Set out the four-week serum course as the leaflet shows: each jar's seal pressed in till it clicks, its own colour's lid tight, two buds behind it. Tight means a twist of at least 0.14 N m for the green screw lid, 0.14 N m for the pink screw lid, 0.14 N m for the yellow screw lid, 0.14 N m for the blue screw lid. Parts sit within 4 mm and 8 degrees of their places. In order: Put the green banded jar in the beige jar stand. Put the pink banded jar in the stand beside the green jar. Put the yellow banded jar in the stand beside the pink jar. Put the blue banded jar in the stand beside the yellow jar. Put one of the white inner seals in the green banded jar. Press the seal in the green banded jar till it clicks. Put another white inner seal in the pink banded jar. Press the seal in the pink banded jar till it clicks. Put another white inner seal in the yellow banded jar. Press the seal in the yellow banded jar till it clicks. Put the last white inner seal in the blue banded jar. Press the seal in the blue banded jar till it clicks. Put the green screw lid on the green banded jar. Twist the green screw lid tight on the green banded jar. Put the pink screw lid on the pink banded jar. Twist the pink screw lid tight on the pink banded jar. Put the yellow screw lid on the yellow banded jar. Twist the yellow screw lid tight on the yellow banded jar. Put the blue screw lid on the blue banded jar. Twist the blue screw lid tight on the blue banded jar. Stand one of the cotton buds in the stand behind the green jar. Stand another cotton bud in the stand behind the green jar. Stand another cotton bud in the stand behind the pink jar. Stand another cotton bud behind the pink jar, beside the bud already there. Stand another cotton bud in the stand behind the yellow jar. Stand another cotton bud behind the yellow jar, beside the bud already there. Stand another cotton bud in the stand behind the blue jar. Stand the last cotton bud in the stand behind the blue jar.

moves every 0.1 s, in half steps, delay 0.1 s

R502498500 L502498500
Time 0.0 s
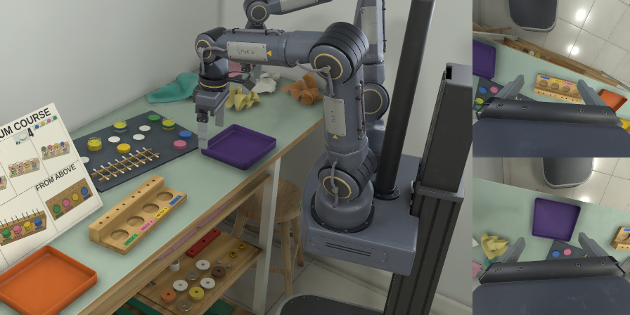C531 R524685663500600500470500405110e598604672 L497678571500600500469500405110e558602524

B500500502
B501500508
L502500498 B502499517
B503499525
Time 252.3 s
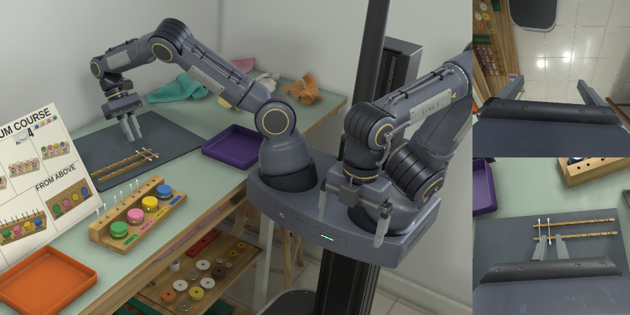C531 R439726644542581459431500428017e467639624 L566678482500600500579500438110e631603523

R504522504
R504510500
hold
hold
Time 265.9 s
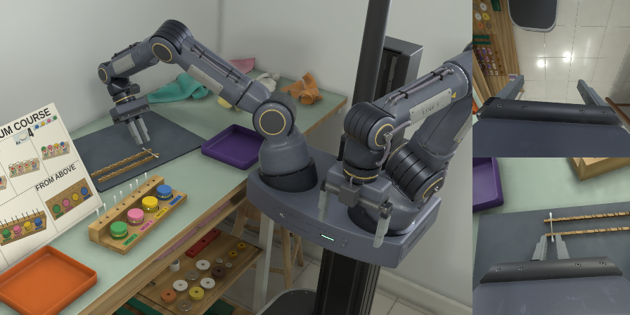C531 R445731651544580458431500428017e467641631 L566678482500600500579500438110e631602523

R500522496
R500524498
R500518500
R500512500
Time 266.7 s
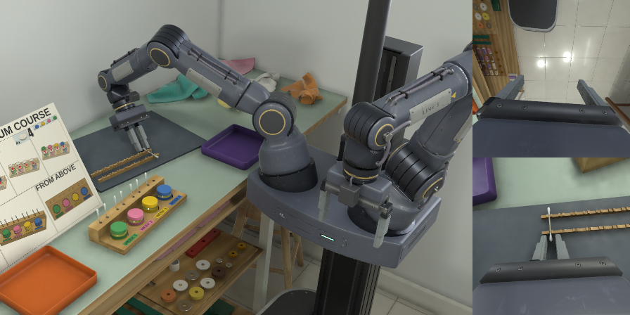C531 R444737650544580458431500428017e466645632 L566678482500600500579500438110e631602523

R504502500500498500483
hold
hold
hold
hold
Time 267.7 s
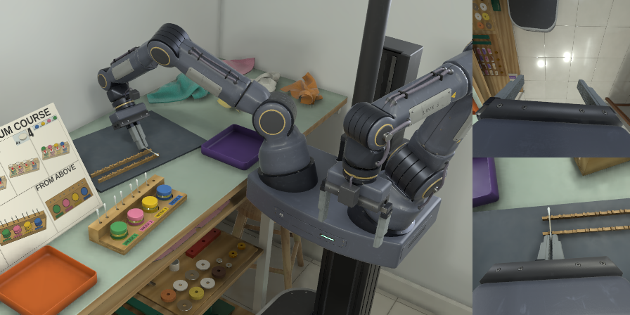C531 R444734650544580459431500427004e466643631 L566678482500600500579500438110e631603523

R511418481506500506500
R512446475515500515500
R510470469523500523500
R510482465526500528500
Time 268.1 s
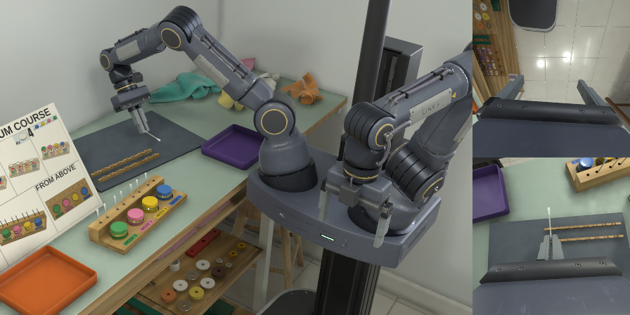C531 R446719647539584463431500427004e475628627 L567678482500600500579500438110e631602523

R511488459526502528500
R511488453526502528500
R509488452528500526500
R511488455528500526500
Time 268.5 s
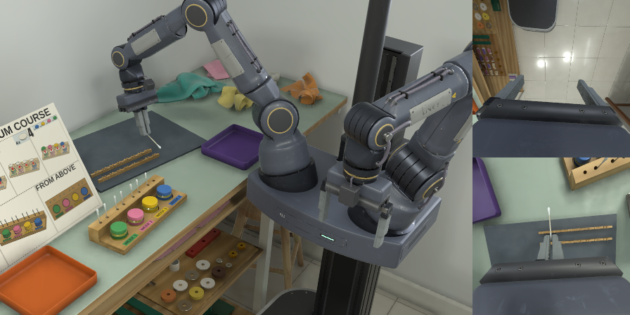C531 R448716636518597484430501428004e496610620 L567678482500600500579500438110e631602523

R511488457528500528500
R511486457526500528500
R513486457526500528500
R513484457526502528500
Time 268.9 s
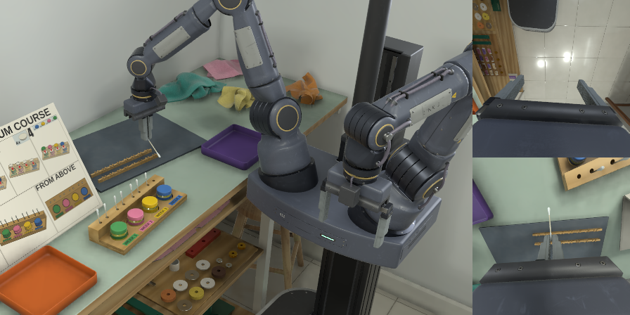C531 R450714626498600505430502428004e511603625 L567678482500600500579500438110e631602523

R513482455526502528500
R511484457528502528500
R509484458528500528500
R509482456528500528500
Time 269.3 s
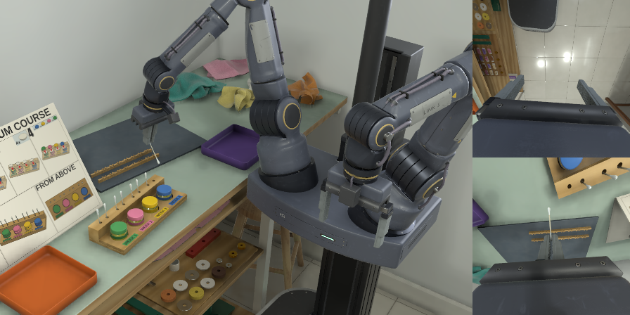C531 R452711616478594525430503429004e516603628 L567678482500600500579500438110e631602523

R511482459526502528500
R513480457526502530500
R513480459526502530500
R511482459526502528500
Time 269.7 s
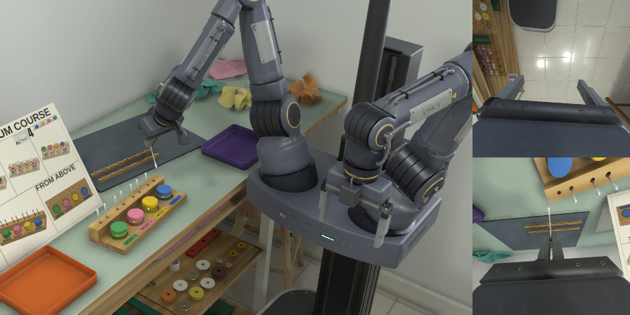C531 R454707608462583541429502430004e513603624 L567678482500600500579500438110e631602523

R510492463523502523500
R510512471517500517500
R507522482511500511500
R504520494
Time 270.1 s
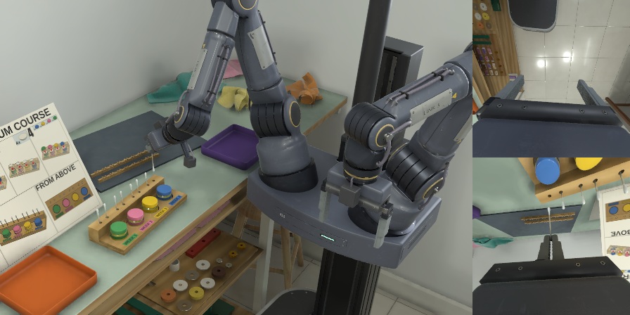C531 R456706599449567554428502430004e507604608 L567678482500600500579500438110e631602523

R504512500
hold
hold
hold
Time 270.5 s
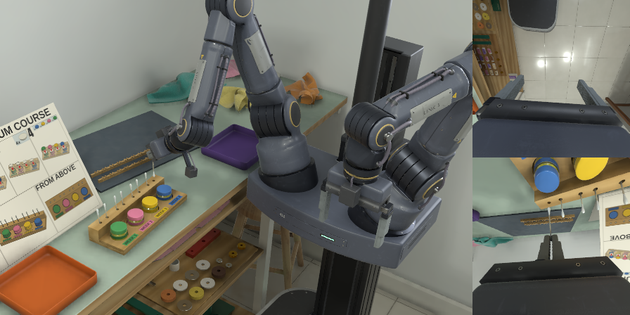C531 R456709598448564556428502431004e505605603 L567678482500600500579500438110e631602523

hold
R500500502
hold
R500500504
hold
R500498502
hold
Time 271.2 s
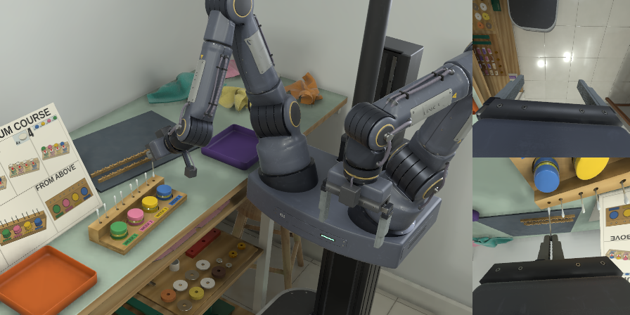C531 R456710599448564556428502431004e504605603 L567678482500600500579500438110e631602523

R502500500
R502506500
R500510502
R500510502
R502508500
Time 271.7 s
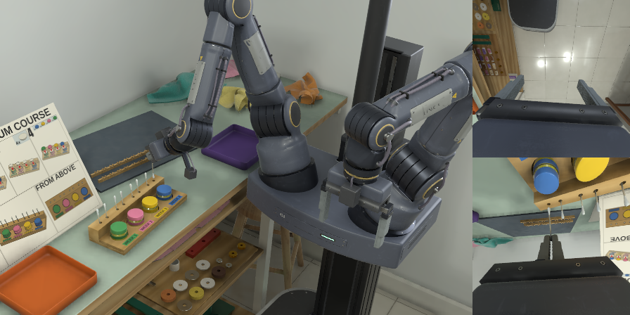C531 R456711599448564556428502431004e503606601 L567678482500600500579500438110e631602523

R502508500
R502508502
R502506502
R500506502
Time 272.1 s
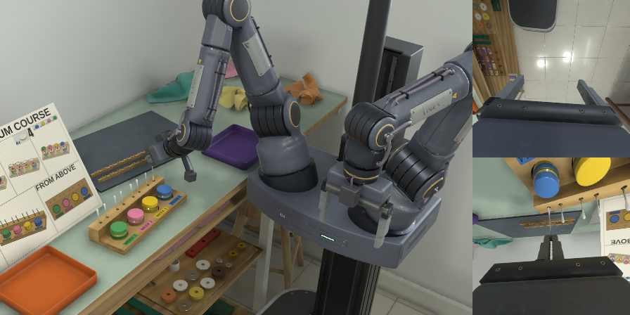C531 R456713598448564556428502431004e503606599 L567678482500600500579500438110e631602523

hold
hold
hold
R500510502
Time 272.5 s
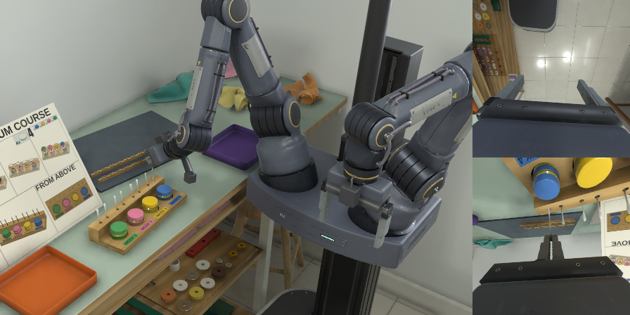C531 R456714599448564556428502431004e502607598 L567678482500600500579500438110e631602523

R500524502498500498500
R500530502
R498528502
R500520500498500500500
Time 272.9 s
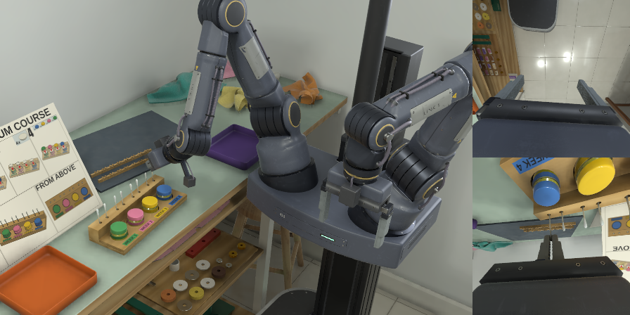C531 R455718599448565556428502431004e500608595 L567678482500600500579500438110e631602523

R500510500
R502504500
hold
hold
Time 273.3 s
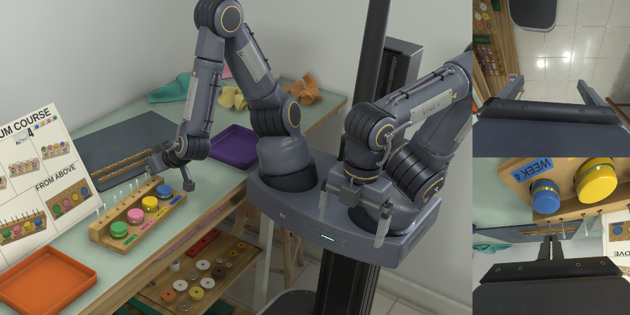C531 R455721598448566555428502431004e498610592 L567678482500600500579500438110e631602523

hold
R502498502500500500514
R502498502500500500509
hold
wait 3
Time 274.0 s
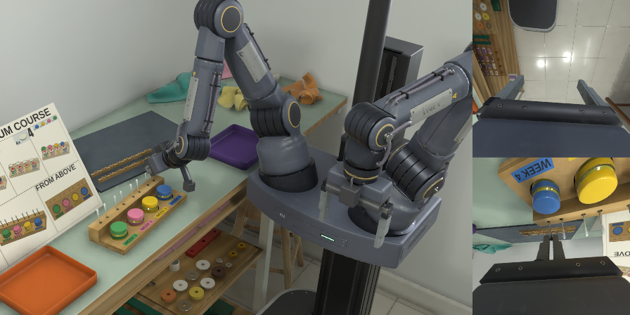C531 R455721598449566555428502431013e498610592 L567678482500600500579500438110e631602523

R504494496
R511488491
R515482485
R519476483
